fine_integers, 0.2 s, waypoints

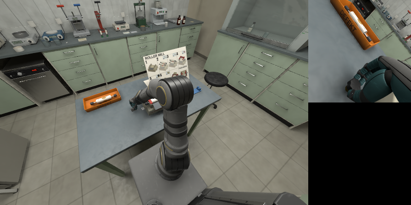R 491 20 29, 0 0 -100, 97 25 0, 20, tips 13 22 104, 18 55 105, 3 54 105. Base. Head -29 50. Camera 7 121 642, 56 -32 -76, -49 -87 0
49070,1985,2907,-19235,-24825,-14,2035,1283,2157,10423,1765,5538,10538,343,5365,10477,0,0,0,-5109,8689

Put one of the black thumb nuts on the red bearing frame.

49071,1981,2912,-19236,-24825,-13,553,1385,3470,10019,1718,4628,10282,365,4993,10352,2,3,5,-5096,8678
